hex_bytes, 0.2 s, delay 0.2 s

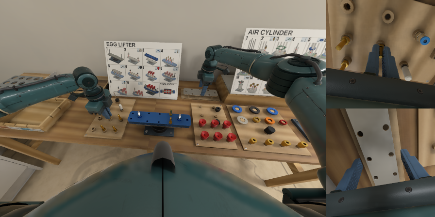R 232 414 518, 0 100 0, -10 0 -100, 72. L -267 419 324, -1 100 0, 9 0 100, 8. Base. Head 0 49. Camera 456, 0 75 66, 100 0 0

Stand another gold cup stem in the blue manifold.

80080080080080080058880180079A800800800FFF800800800800800
